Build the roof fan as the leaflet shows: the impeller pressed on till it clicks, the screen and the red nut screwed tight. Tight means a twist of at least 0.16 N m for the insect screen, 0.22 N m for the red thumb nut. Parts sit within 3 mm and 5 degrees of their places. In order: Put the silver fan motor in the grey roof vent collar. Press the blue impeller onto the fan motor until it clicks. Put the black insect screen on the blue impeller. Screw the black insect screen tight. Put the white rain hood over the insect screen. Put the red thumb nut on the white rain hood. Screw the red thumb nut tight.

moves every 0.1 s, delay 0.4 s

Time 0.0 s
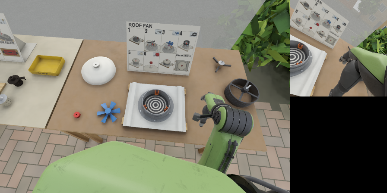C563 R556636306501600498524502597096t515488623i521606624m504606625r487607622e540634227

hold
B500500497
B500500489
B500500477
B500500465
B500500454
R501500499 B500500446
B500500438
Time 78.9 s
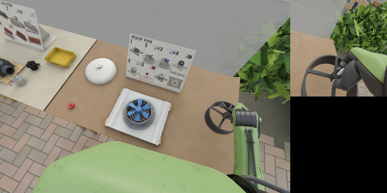C563 R598668314494600505576501565014t515526624i516566625m506545563r490543556e571627222

R472496496500491500500
R472497496500491500500
R471497497500491501500
R472497498500491501500
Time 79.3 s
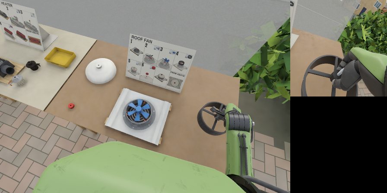C563 R587666312493600504567501574014t515526624i516566625m506545563r490543556e564629218

R474496498500492500500
R476496497500492500500
R477497497500492500500
R478497498500493500500
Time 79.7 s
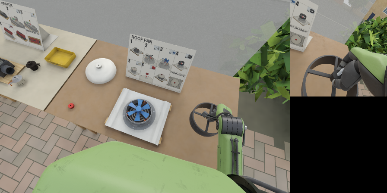C563 R576665311493600503556501583014t515526624i516566625m506545563r490543556e555631216

R479497497500494500500
R480497497500494501500
R482497498500494501500
R485497499500495500500
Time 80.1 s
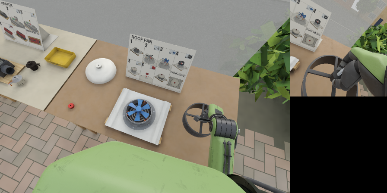C563 R566663309493600503547501588014t515526624i516566625m506545563r490543556e547632214

R488498498500496500500
R492499499
R497499500500499500500t503520494
hold
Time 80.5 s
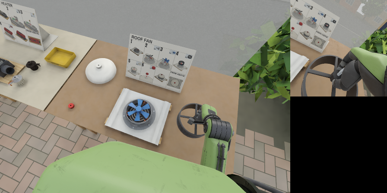C563 R559662308492600502539501592014t515526624i516566625m506545563r490543556e540632213

hold
R499500500
B500500507
B500500519
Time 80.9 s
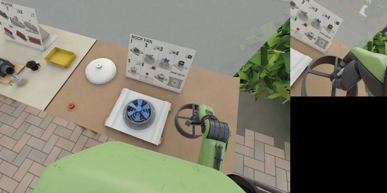C563 R557662308492600502537501593014t516526624i516566625m506545563r490543556e538632213

B500500533
R499499501 B500500544
B500500554
B500500562
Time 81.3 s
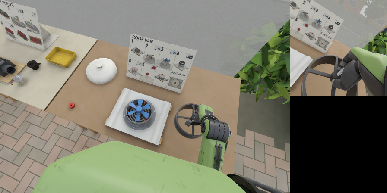C563 R557662308492600502537501593014t516526624i516566625m506545563r490543556e537632213

B500500569
B500500574
R499500501 B500500577
B500500578
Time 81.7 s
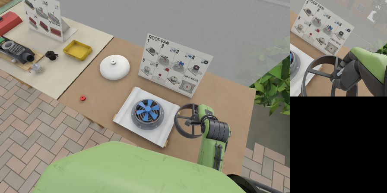C563 R557662308492600502537501593014t516526624i516566625m506545563r490543556e537632213

B500500578
B500500575
B500500570
B500500562
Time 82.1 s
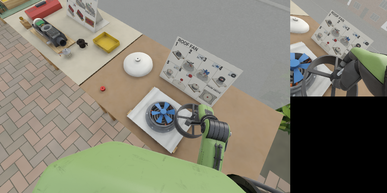C563 R557662308492600502537501593014t516526624i516566625m506545563r490543556e537632213

B500500554
R500499499 B500500544
B500500533
B500500522
